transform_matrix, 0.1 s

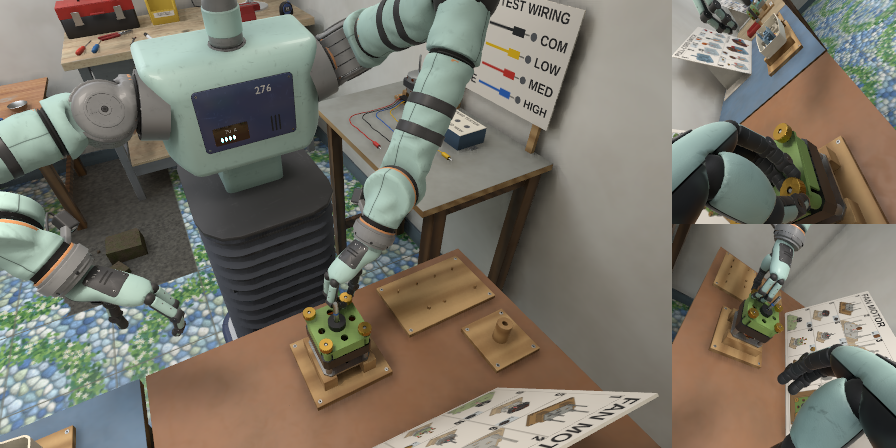R 423 -252 212, 0 0 -100, 51 86 0, 65, tips 12 1 104, 20 78 105, 5 79 105. L 441 31 123, 1 0 -100, -29 96 0, 10, tips 14 -28 104, 20 -52 104, 5 -51 104. Base. Camera 833 -146 664, -69 30 -66, 43 90 -5
right matrix: -0.863 0.505 0.000 0.423 0.505 0.863 -0.001 -0.252 0.000 -0.001 -1.000 0.212; gripper: 0.065; thumb: 0.012 0.001 0.104; index: 0.020 0.078 0.105; middle: 0.005 0.079 0.105
left matrix: -0.958 -0.288 0.007 0.441 -0.288 0.958 -0.001 0.031 -0.007 -0.003 -1.000 0.123; gripper: 0.010; thumb: 0.014 -0.028 0.104; index: 0.020 -0.052 0.104; middle: 0.005 -0.051 0.104
base: 0.000 0.000 0.000

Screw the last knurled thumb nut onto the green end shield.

right matrix: -0.863 0.505 -0.001 0.423 0.505 0.863 0.001 -0.253 0.001 0.000 -1.000 0.212; index: 0.020 0.079 0.105; middle: 0.005 0.078 0.105
left matrix: -0.985 0.170 0.000 0.441 0.170 0.985 0.004 0.029 0.000 0.004 -1.000 0.123; gripper: 0.000; thumb: 0.014 -0.036 0.101; index: 0.019 -0.050 0.104; middle: 0.005 -0.049 0.104
